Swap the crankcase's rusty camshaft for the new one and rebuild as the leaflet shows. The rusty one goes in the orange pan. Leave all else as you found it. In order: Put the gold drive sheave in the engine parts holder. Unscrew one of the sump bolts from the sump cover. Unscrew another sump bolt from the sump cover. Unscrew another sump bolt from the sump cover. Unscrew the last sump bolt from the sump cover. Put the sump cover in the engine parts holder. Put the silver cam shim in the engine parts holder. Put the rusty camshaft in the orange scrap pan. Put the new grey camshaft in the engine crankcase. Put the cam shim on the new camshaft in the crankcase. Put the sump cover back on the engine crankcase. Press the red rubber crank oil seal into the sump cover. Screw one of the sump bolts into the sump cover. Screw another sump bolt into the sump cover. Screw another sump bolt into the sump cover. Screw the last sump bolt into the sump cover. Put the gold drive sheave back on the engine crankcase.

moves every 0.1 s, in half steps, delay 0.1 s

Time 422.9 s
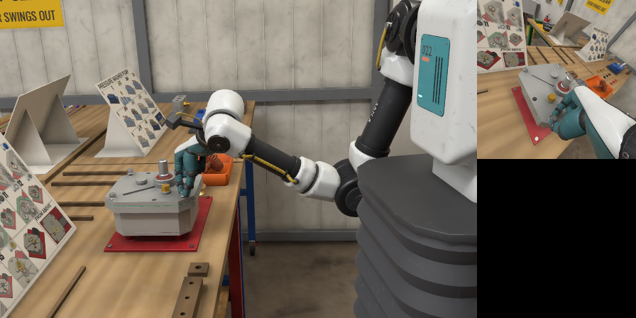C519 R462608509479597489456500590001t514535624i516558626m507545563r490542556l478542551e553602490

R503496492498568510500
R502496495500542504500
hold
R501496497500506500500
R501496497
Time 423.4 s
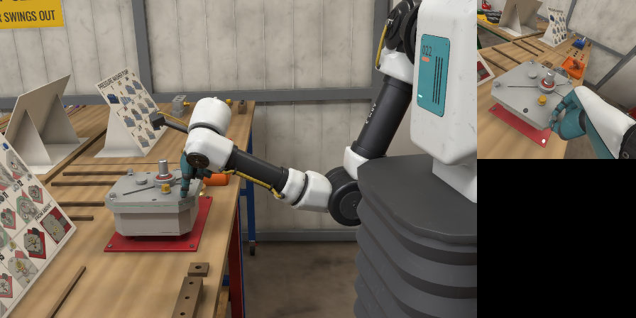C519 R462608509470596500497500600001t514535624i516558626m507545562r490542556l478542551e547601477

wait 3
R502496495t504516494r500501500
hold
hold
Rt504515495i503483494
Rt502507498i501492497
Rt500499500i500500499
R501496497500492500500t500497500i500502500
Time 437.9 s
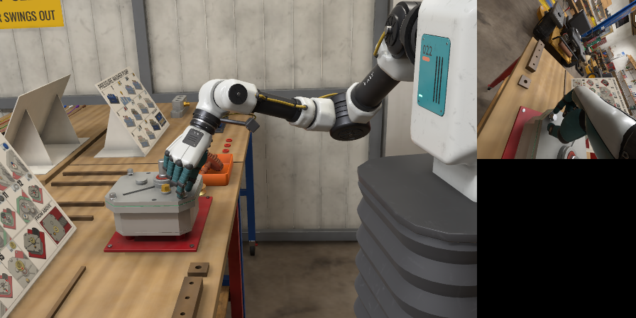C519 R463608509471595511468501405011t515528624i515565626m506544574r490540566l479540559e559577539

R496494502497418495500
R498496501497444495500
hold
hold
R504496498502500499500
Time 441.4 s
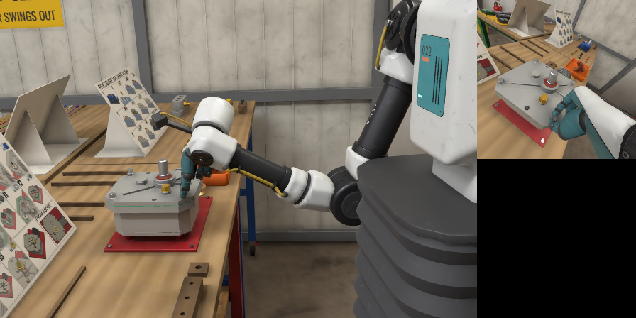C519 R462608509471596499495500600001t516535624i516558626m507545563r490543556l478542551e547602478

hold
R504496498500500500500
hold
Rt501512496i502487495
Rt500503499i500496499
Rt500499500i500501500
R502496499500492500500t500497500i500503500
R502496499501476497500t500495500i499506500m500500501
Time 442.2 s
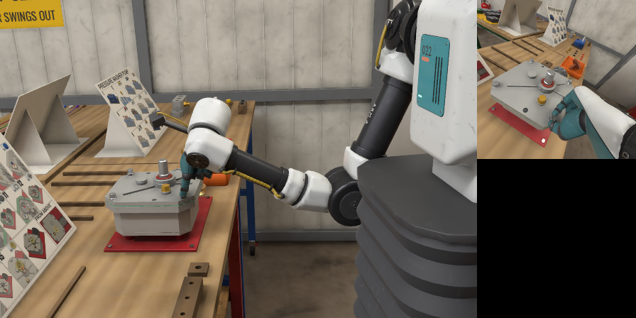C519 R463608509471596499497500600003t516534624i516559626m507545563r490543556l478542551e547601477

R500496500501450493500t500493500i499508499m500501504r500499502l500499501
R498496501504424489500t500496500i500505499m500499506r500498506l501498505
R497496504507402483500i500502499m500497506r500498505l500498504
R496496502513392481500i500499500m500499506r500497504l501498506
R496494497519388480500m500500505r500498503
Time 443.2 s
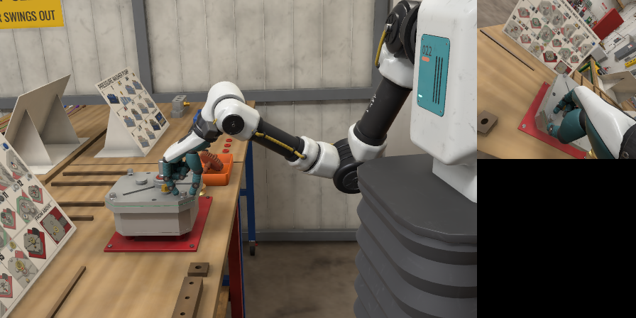C519 R462608509500600508400500503012t515528624i515565625m506543574r490540565l479539560e556598510

R506498495527386509500
R507498497521388512500r500500501
R506498499515388513500
R504498500507392510500
R502496504503394505500
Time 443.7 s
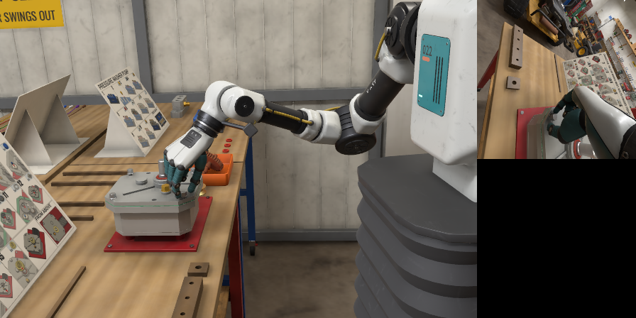C519 R463608509478596518439501421012t515528624i515565625m506543574r490540566l479539560e561584533

R499496503499396503500
R498496501497408499500
R498494501496422495500
R497494499497448495500
hold
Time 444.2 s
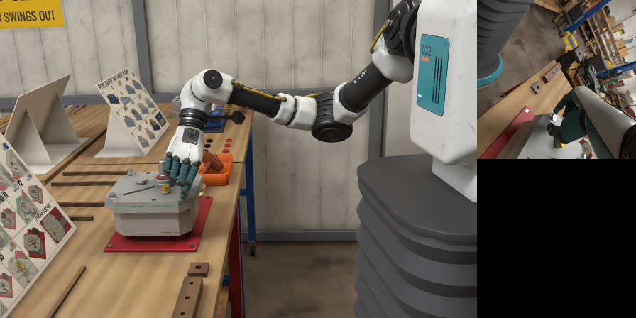C519 R462608509471596497511500401012t515528624i515565625m506543574r490540566l479539560e549577536

hold
hold
R504496498
Rt499504500i500495500
R502498499
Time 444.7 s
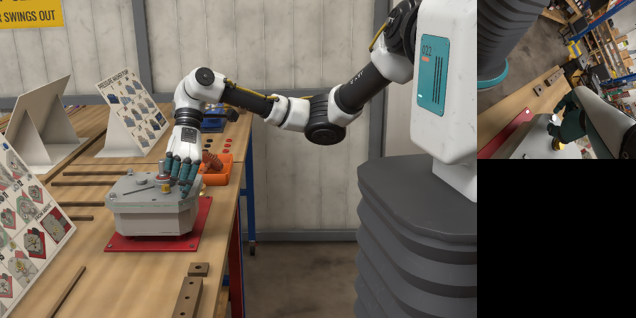C519 R462608509472596495517500401011t515528624i515565625m506543574r490540566l479539560e545577533

R502498499501504502500t500504500i501495500
Rt500504500i500495500
R504498498500504500500t500504500i500499500
R502498499500504500500t500504500
R502498499500506500500t500504500
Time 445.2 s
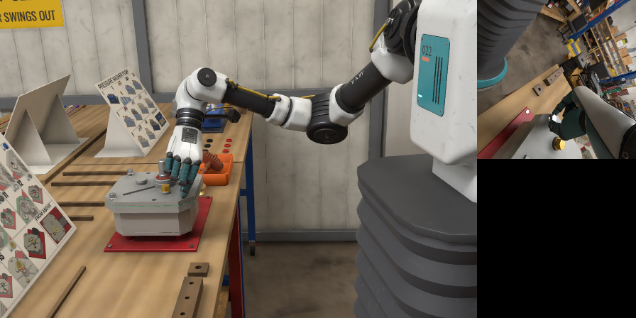C519 R463608509472596496514500401003t515534624i515561626m506544574r490540566l479539560e546577534

R501496497501508502500t501501500i501495499
R501496497501520502500t501507498i502488497m500500498r500501498l500500498
R503498496502544504500t502513495i503483494m500500497r500500497
R503498496502570504500t502516494i503481493m500500497r500500497l501500497
R502498495501588502500m500500497r500500497
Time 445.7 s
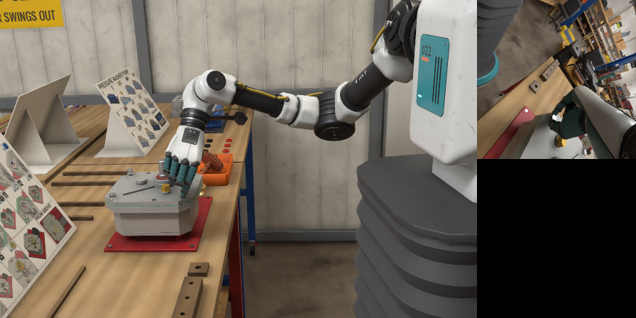C519 R462608509470595505486501401000t515537624i517559626m506544572r490540564l479539557e554576539

R499496494497598499500i502482493m501500497r500500497l501501497
R497496495495606494500t502514495m501500497r500500497
R496496495491610491500m500500497r500500497l500500498
R495496498486618489500m500500497r500500497l500500498
R496496502477622489500
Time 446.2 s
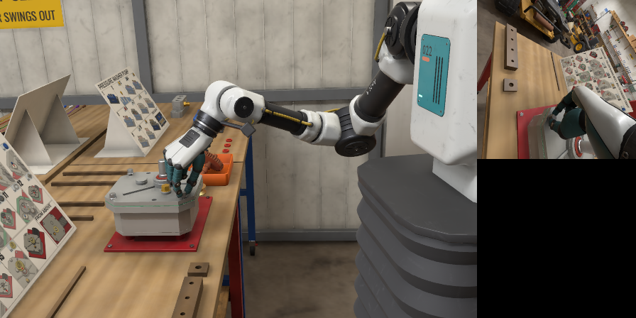C519 R462608508486597518421500439000t515537624i516559626m507544567r490540560l479540554e561585532

R497496504470622492500m500500497r500501498l500501498
R499496507467622496500
R503496505466622503500
R505496506468622511500m500501498r499501499l500501499
R508498503473620517500
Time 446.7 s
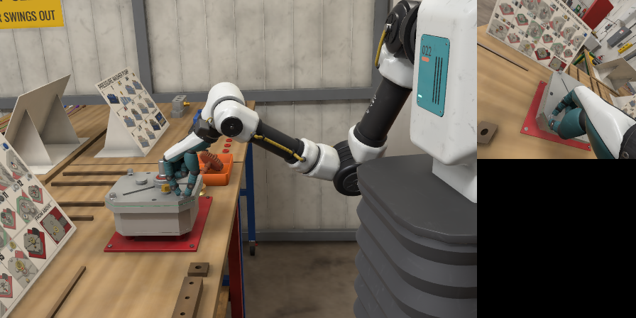C519 R462608509498600496407500536000t516536624i516559626m507544564r491541557l479541552e556598508

R510498502477620522500
R510498497484614523500t500515494r500502499
R507498497492606520500
R506496495495586513500
R505496496500562509500
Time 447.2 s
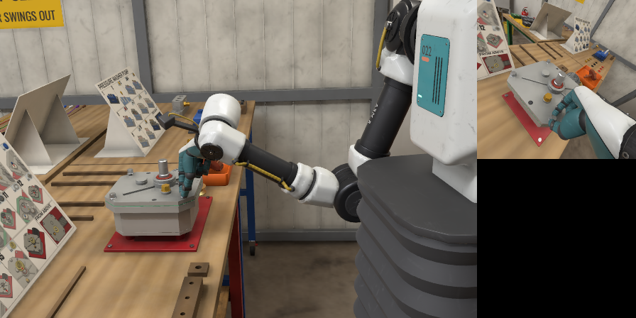C519 R462608509474596493475500597001t516536624i516558625m507545563r490543556l478541551e551603484

R505496497500536504500
hold
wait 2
Rt501510497i502490497
Rt500502500i500498500
R502496499502492499500t500498500i500502500
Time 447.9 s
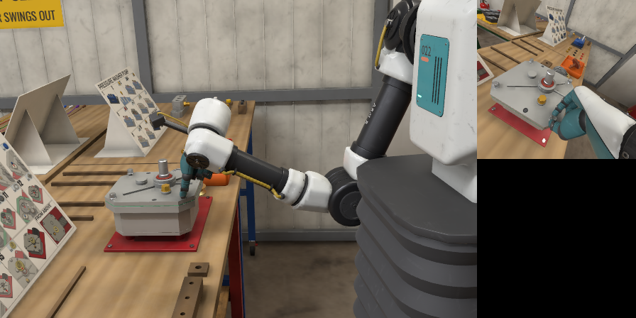C519 R462608509470595499498500600001t516535624i516558626m507545563r490543556l478541551e547602477

R502496499501478497500t499497500i499504500
R501496502501450493500t499494499i499506499m500500502r500499501l500499501
R499496503504424489500t500495500r500499502l501498503
R497496504507404483500m500499507r500498506l501498505
R496494500513394481500m500497506r500499504
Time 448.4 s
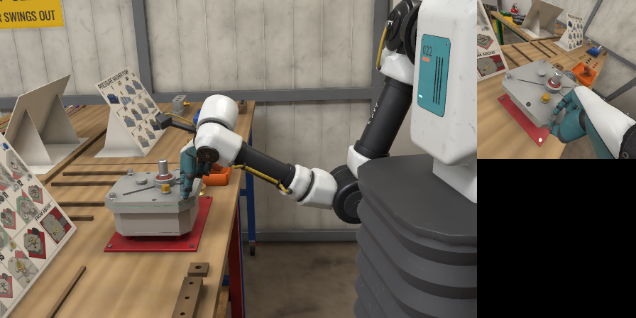C519 R463608509476597493469500595010t515529624i515564625m507545564r490542557l478540552e551603484

R495494498519388480500m500499506r500499506
R495494494524386482500m499500505r500499505l500500502
R498496492530386484500r500499503
R499496489532388489500r500500502l500500502
R502496490532386498500l500500502
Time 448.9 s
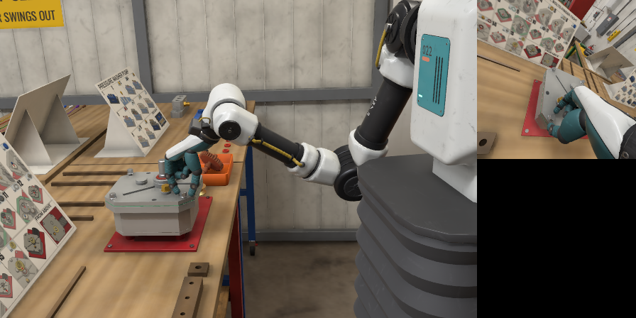C519 R462608509499600499406500533011t515528624i515566625m506543573r490540565l479539557e555599506

R503496492531386505500
R506498495527388509500m500500501
R505498497521386512500
R505496497514390511500
R504498500510394511500
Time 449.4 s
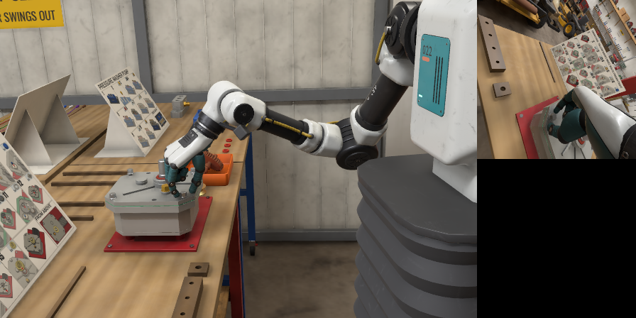C519 R463608509484597520425501434011t515528624i515566625m506543574r490540566l478539559e561584533

R503496501503396507500
R500496504499396503500
R499494503497404499500
R498494501496418497500
R497496499497444495500
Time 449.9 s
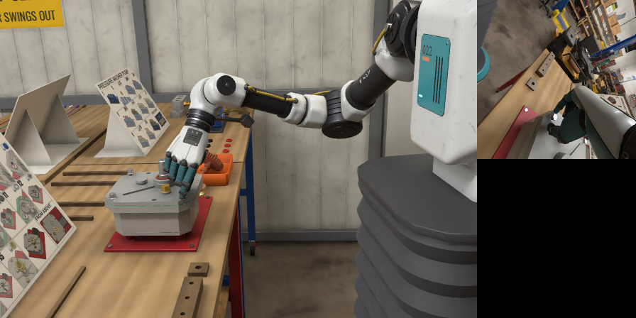C519 R463608509470595504491501400011t515528624i515566625m506543574r490540566l478539559e553576538

R499496498498472496500
hold
hold
hold
hold
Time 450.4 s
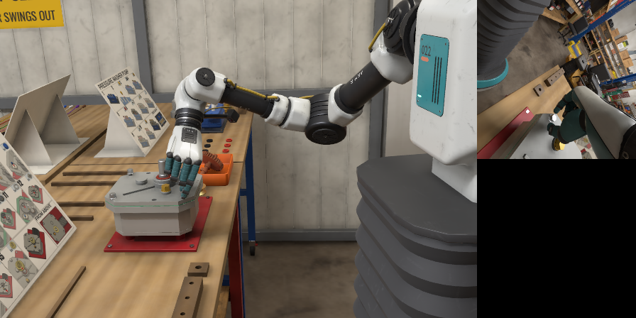C519 R462608509472596495517500401011t515528624i515566625m506543574r490540566l478539559e546577534

hold
hold
R501498497
hold
R502498499
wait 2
Rt500504500i501496500
R501496497502502499500
R501496497502504499500t500504500i500496500
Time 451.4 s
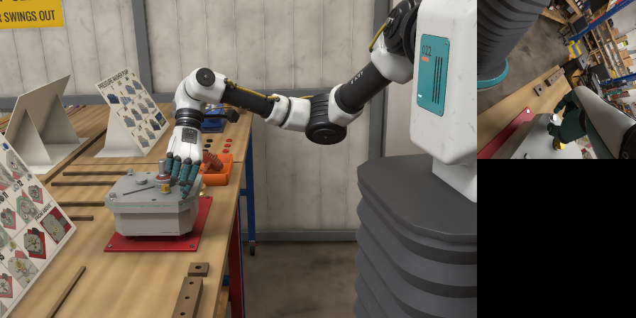C519 R462608509472596495517500401010t515529624i515565625m506543574r490540566l478539559e546577534

R501496497500504500500t500504500i500496500
R501498497501504502500i500496500
R501498497501504502500t500504500i500501500
R501498497501508502500t500504500
R502496499498514501500t500504500
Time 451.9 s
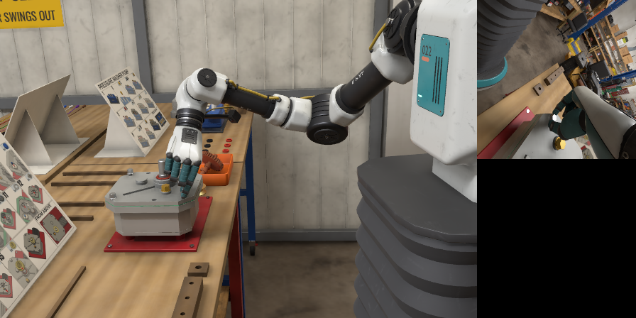C519 R462608509472596497513501401002t515535624i516561626m506543574r490540566l478539559e546577534

R503496496499538503500t500504498i501493498m500500499r500500499
R502498495500562504500t501510496i502486496m500500497r500500497l501500498
R503498492501584502500t502515494i503481494
R501496493500596500500i502483494m500500497r500500497l501501497
R499496494496608495500m500500497r500500497
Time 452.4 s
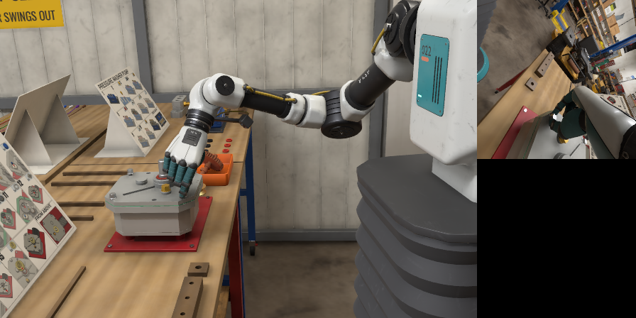C519 R463608509472596510468501405000t515537624i516560625m506543572r490540564l479539557e559577539

R496496495492614493500m500500497r500500497l500500498
R494496496486618489500m500500497r500500497l500500498
R494494501481618487500
R495494503473620491500m500500497r500501497l500501498
R498496505467622496500
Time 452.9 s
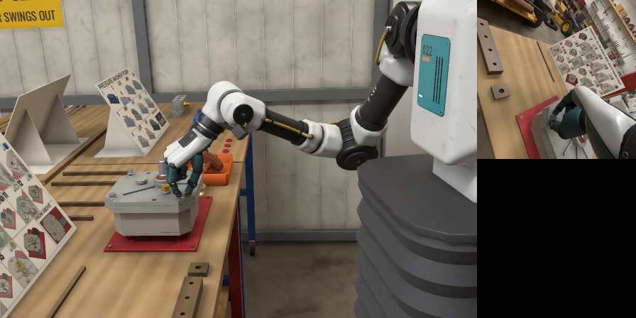C519 R462608509495599515404500472000t516537624i516560625m506544568r490540560l479540554e558595517

R501496506466620503500m500500497r500501498l500501498
R503496505467620509500
R506496504470622516500t500515494m500501498r499501498l500501498
R507496501475622523500
R509498500483618524500
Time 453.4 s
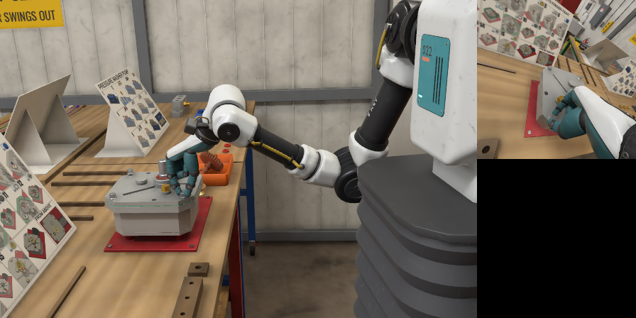C519 R462608509491599489425500567000t517536624i516559625m506544564r490542556l478542551e554602495

R508498498490610520500
R505496497496590515500
R505496496500566509500
R504496498500540504500
hold
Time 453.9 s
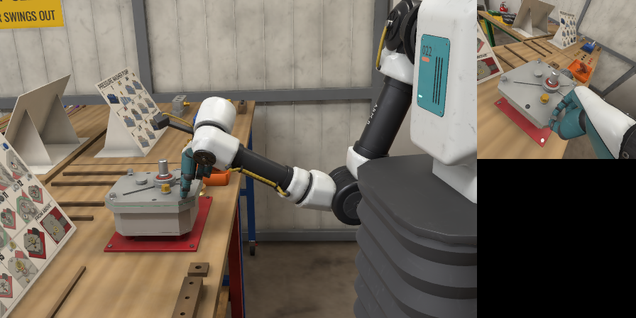C519 R462608509471596497489500599001t515536624i516559625m506545564r490542556l478542551e549602479

hold
Ri502487495m500500499r500501500
hold
Rt501511496i502491497
R504496498500500500500t500503499i500497499m500500501
Rt500499500i500501500r500499500
R502496499500490500500t500497500i499503500
R502496499501476497500t500496500i500504500
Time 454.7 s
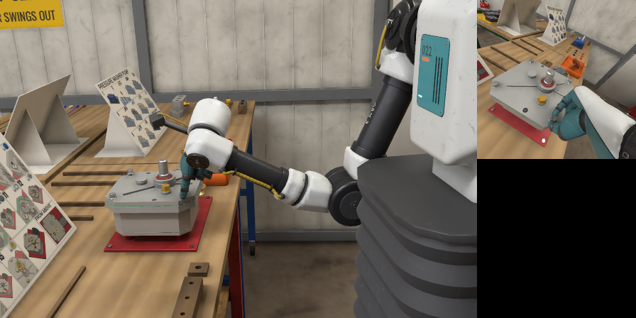C519 R462608509471596499497500600004t515533624i516559625m506545564r490542556l478542551e547601478

R501496502503448492500
R499496503504424489500t500497500i500502500m500500502r500500502l500499501
R498496501507404483500i500502500r500499504l501497503
R497494499513392481500i499502500m500498505r500501505l500499504
R496494497521386479500t500499500m500499504r500499506l500499503
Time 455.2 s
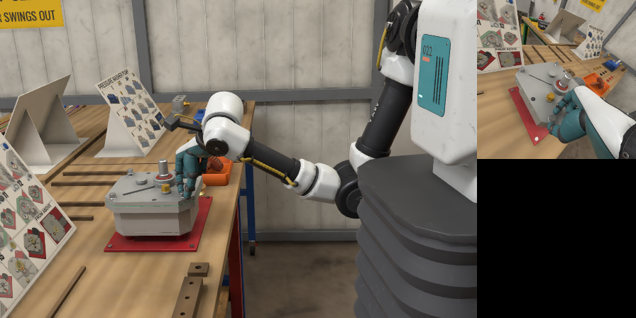C519 R462608509486598489437500578010t515529624i516564625m506544566r490541560l478540553e554602494

R495494494526386481500l500500505
R496496491531388485500m500500502r500498503l501499504
R497496490531388492500m500500502r500500502l501500504
R503498492532386498500m500500502r500500502
R505498493530386503500m500500502l500500501
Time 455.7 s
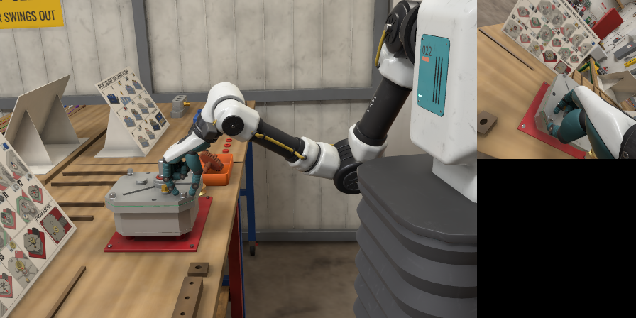C519 R462608509499599511400500493010t515529624i515565625m507543570r490540565l479539559e557596514

R506498495527386509500m500500502
R507498497521386512500m500500502
R505496497515388513500m500500502
R504498500509392509500
R501498502503394505500m500501502
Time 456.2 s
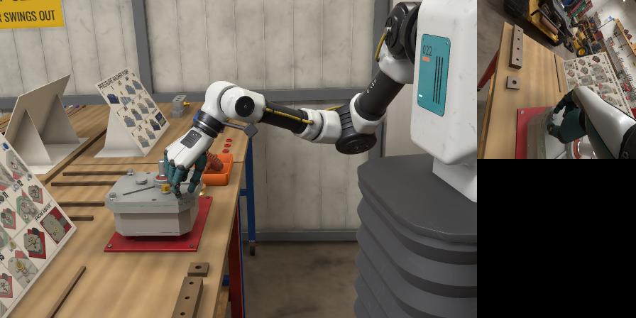C519 R463608509476596517447502415010t515528624i515565625m507543573r490540566l478539560e560580537

R499496503499398503500
R499494503497408499500
R498494501497420495500
R499496498497448495500
R501496497498476496500
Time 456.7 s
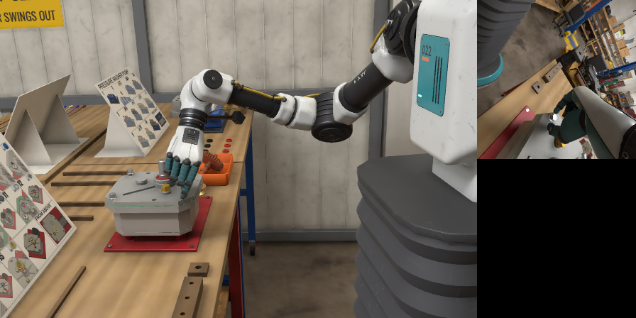C519 R462608509471596496514500401011t515529624i515565625m507544574r490540566l478539560e546577534

hold
hold
hold
hold
R498498496t500503500i500498500
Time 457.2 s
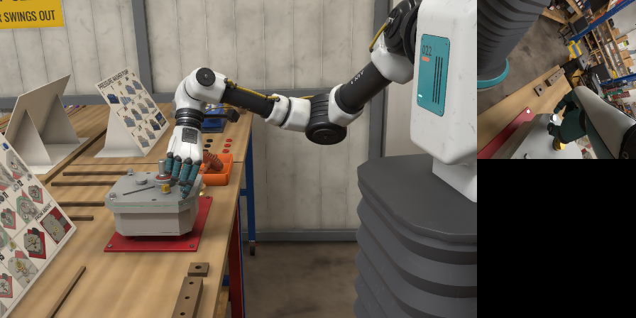C519 R463608509472596495517500401011t515529624i515565625m507544574r490540566l478539560e546577534

R498498496500502500500t500504500i500497500
R501498497500504500500
R502496499500504500500t500503500i501497500
R502496499500504500500t500503500i501497500
R501496497501504502500t499503500i500497500
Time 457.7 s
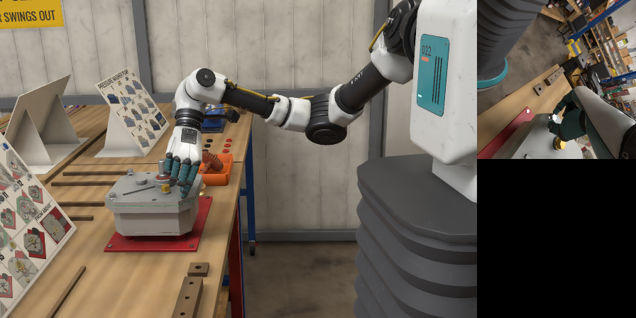C519 R462608509472596496514500401004t515533624i516562625m507544575r490540566l478539560e546577534

R503498496501508502500t499503500i499501500
R503498496501516502500t500503500
R501498497501538502500t500501500i500498500
R502498495500562504500t501507498i501491498m500500498r500500499l500500499
R503496492499584503500t502513495i503484495m500500497r500500497l501500497
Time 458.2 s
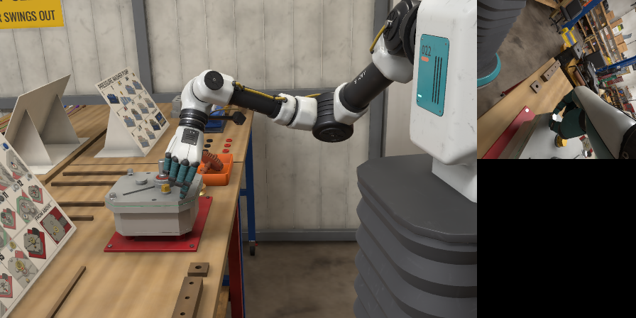C519 R462608509471596502496501400002t515536624i515562626m507544575r490540566l478539560e550577536

R501496493500596500500t502515494i503483494m500500497
R498496492496606495500t503516494i503483494m500500497r500500497l501501497
R497496493492612493500t502515495m500500497r500500497
R496494495486616489500m500500497r500500497l500500498
R495494498479620488500m500500497r500500497l500500498
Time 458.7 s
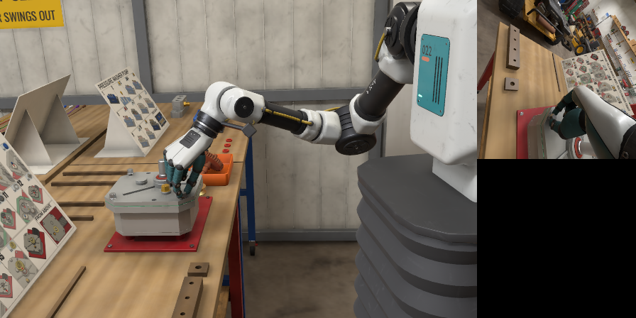C519 R462608509484597518423499436000t514537624i516560625m507544570r490540561l479540555e561584533

R495494503473620491500
R497496504469622495500t503516494m500500497r500501497l500501498
R500496504465624501500
R503496505465622510500m500500497l500501498
R506496504470622516500
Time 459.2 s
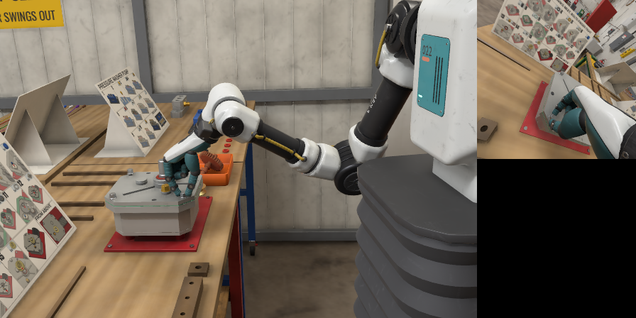C519 R462608509497600495409500541000t515536624i516559625m507544565r490541557l478541552e556600505

R507496501475622521500m500501498r499501499l500501499
R505496497482618522500
R505498496490610520500
R505496496496590515500i502486495r500502499
R503496496500566509500
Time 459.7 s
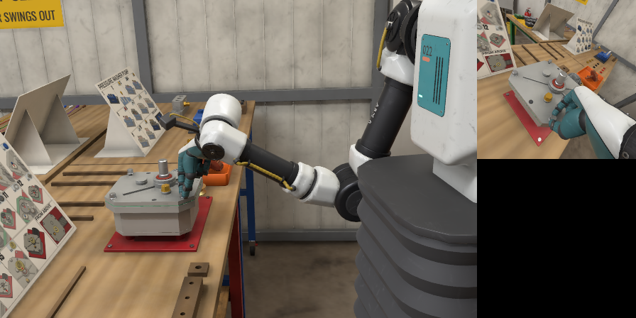C519 R462608509474596493473500596001t515536624i516559625m507545563r490542556l478542551e552603485

R503496496500540504500
hold
hold
R502496499500500500500
hold
Rt503512496i501490496
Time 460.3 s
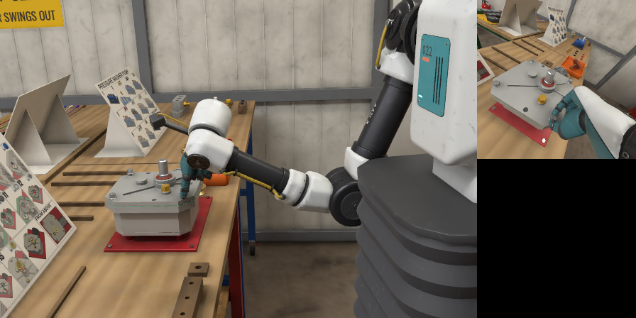C519 R462608508470595499497500600001t514536624i517559625m507545563r490543556l478542551e547602477

R502496499500502500500t501504499i500497499
R502496499500500500500t500499500i500501500
R502496499499492498500t500497500i500503500
R502496499501476497500t500494500i500506500m500500501
R501496502501448493500t500494500i499506500m500501503r500499502l500500503
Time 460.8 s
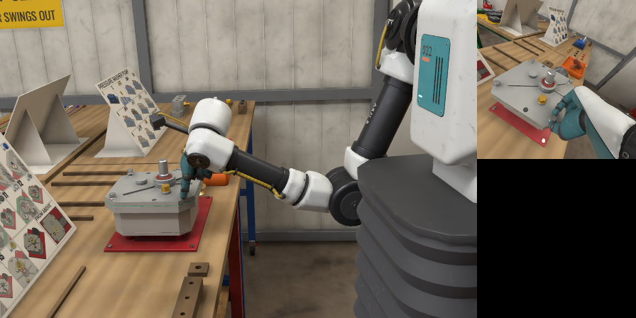C519 R462608509471596498494500600005t514533624i516561625m507545563r490543556l478542551e547602478

R499496503504422489500t501496500i499503500m500499506r500498506l501498505
R496496502507402483500m499500506r500499504l500499503
R497496499513394481500m499499503r500499506l501498504
R496496497521388479500m500498504r500499505l501499504
R497496493526386481500m500499504l501499503
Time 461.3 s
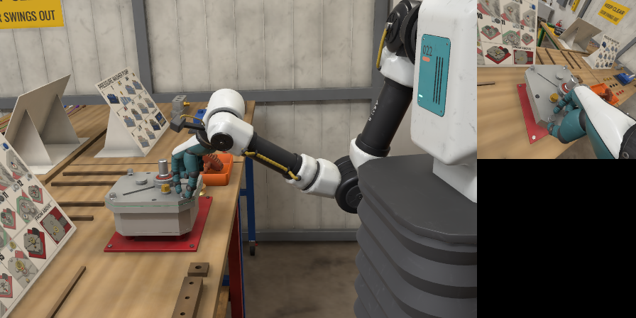C519 R462608509491599491424499565011t515528624i515566625m506544570r490541564l479539558e555601498

R497496490531384485500m500499503l500500502
R500496491533386491500m500500502r500500501
R501496493534388497500
R504498494530388503500m500501501
R506498495526388508500
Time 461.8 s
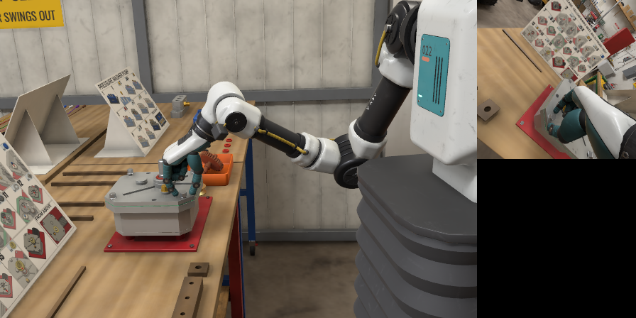C519 R462608509496599516403500474011t515528624i515566625m506543574r490540566l479539560e558594518

R507498497521388512500
R505498497515388513500
R504498500507390510500
R502498504503394505500
R500496504499398503500
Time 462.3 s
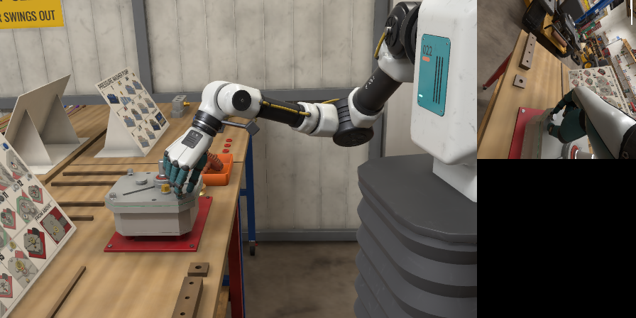C519 R463608509474595515455501411011t515528624i515566625m506544574r490540566l479539560e560580537

R498496501496408497500
R497494499497420495500
R499496498497448495500
hold
R504498498499494498500
